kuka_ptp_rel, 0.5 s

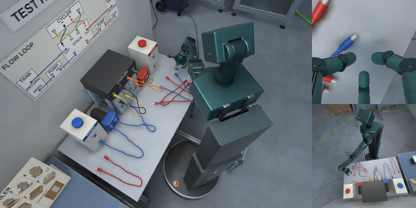R joints 20 56 32 30 -107 43, 624 -132 901, 20 -1 -98, 46 -88 10, 29, tips 0 -23 153, 19 11 152, -20 12 153. Torso joints 706. Base. Camera -275 332 2055, 49 -13 -86, -36 -93 -6

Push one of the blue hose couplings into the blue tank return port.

PTP_REL {A1 -1.00, A2 -6.20, A3 7.68, A4 0.54, A5 0.03, A6 -0.66}
